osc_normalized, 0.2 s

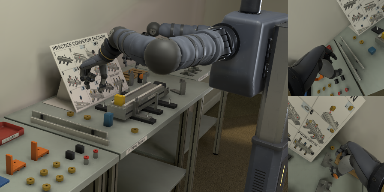R 731 -233 110, 0 0 -100, 98 21 0, 26, tips 15 18 124, 15 74 125, 7 44 74, -10 40 67, -21 39 59. L 412 393 211, 0 0 -100, -99 -11 0, 22, tips 15 -21 124, 15 -72 125, 6 -44 74, -10 -40 66, -22 -39 60. Base. Camera -524 1428 684, 54 -77 -33, -80 -59 7

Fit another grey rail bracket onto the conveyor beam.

[-0.001, -0.001, -0.005, 0.000, 0.000, 0.000, 0.65, 0.000, 0.033, 0.000, 0.000, -0.018, -0.002, 0.000, 0.003, -0.006, 0.000, -0.001, -0.008, 0.000, 0.000, 0.000, -0.097, 0.149, 0.038, 0.000, 0.000, 0.000, 0.55, 0.000, 0.000, 0.000, 0.000, 0.000, 0.000, 0.000, 0.000, 0.000, 0.000, 0.000, 0.000, 0.000, 0.000, 0.000, 0.000, 0.000, 0.000]
